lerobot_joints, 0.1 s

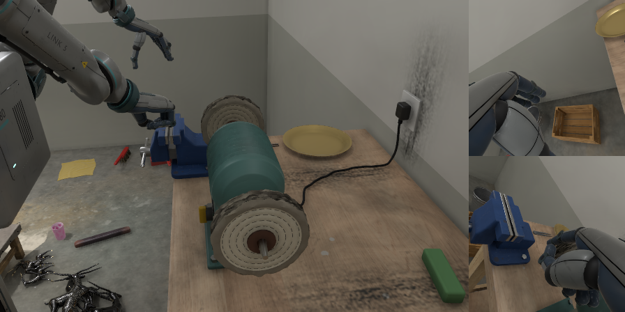R joints 163 11 49 134 -105 -18 100, 368 98 1061, 11 9 -99, 68 71 15, 0, tips 33 78 95, 29 111 116, 5 29 74, -8 26 68, -19 29 65. L joints 150 -21 -74 128 -119 64 83, 344 490 1122, 0 0 -100, -88 -47 0, 93, tips 15 10 122, 21 -103 119, 4 -105 123, -13 -106 119, -28 -102 98. Torso joints 830. Camera 451 -680 1444, 9 86 -50, 99 -12 -3
{"right_j1.pos": 163.2, "right_j2.pos": 10.5, "right_j3.pos": 48.9, "right_j4.pos": 134.3, "right_j5.pos": -104.6, "right_j6.pos": -17.8, "right_j7.pos": 99.8, "right_grip.pos": 0, "right_thumb_x.pos": 32.7, "right_thumb_y.pos": 77.8, "right_thumb_z.pos": 94.9, "right_index_x.pos": 28.8, "right_index_y.pos": 110.5, "right_index_z.pos": 115.7, "right_middle_x.pos": 5.3, "right_middle_y.pos": 28.9, "right_middle_z.pos": 73.8, "right_ring_x.pos": -8.1, "right_ring_y.pos": 26.1, "right_ring_z.pos": 68.0, "right_little_x.pos": -19.3, "right_little_y.pos": 28.6, "right_little_z.pos": 64.8, "left_j1.pos": 149.9, "left_j2.pos": -20.7, "left_j3.pos": -73.9, "left_j4.pos": 128.5, "left_j5.pos": -119.5, "left_j6.pos": 63.6, "left_j7.pos": 82.5, "left_grip.pos": 100, "left_thumb_x.pos": 15.0, "left_thumb_y.pos": 9.8, "left_thumb_z.pos": 122.0, "left_index_x.pos": 21.3, "left_index_y.pos": -103.4, "left_index_z.pos": 119.1, "left_middle_x.pos": 3.9, "left_middle_y.pos": -104.9, "left_middle_z.pos": 122.9, "left_ring_x.pos": -12.6, "left_ring_y.pos": -105.6, "left_ring_z.pos": 119.4, "left_little_x.pos": -28.3, "left_little_y.pos": -101.5, "left_little_z.pos": 98.4, "t1.pos": 830.0}

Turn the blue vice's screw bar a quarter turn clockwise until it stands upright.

{"right_j1.pos": 151.9, "right_j2.pos": 12.7, "right_j3.pos": 56.4, "right_j4.pos": 138.6, "right_j5.pos": -117.3, "right_j6.pos": -32.6, "right_j7.pos": 115.3, "right_grip.pos": 0, "right_thumb_x.pos": 32.9, "right_thumb_y.pos": 78.3, "right_thumb_z.pos": 94.6, "right_index_x.pos": 28.8, "right_index_y.pos": 110.4, "right_index_z.pos": 115.7, "right_middle_x.pos": 5.3, "right_middle_y.pos": 28.6, "right_middle_z.pos": 73.8, "right_ring_x.pos": -8.6, "right_ring_y.pos": 26.1, "right_ring_z.pos": 69.0, "right_little_x.pos": -18.4, "right_little_y.pos": 28.8, "right_little_z.pos": 65.0, "left_j1.pos": 150.0, "left_j2.pos": -20.4, "left_j3.pos": -74.0, "left_j4.pos": 128.4, "left_j5.pos": -119.5, "left_j6.pos": 63.7, "left_j7.pos": 82.3, "left_grip.pos": 100, "left_thumb_x.pos": 15.0, "left_thumb_y.pos": 9.8, "left_thumb_z.pos": 122.0, "left_index_x.pos": 21.3, "left_index_y.pos": -103.4, "left_index_z.pos": 119.1, "left_middle_x.pos": 3.9, "left_middle_y.pos": -104.9, "left_middle_z.pos": 122.9, "left_ring_x.pos": -12.6, "left_ring_y.pos": -105.6, "left_ring_z.pos": 119.4, "left_little_x.pos": -28.3, "left_little_y.pos": -101.5, "left_little_z.pos": 98.4, "t1.pos": 830.0}
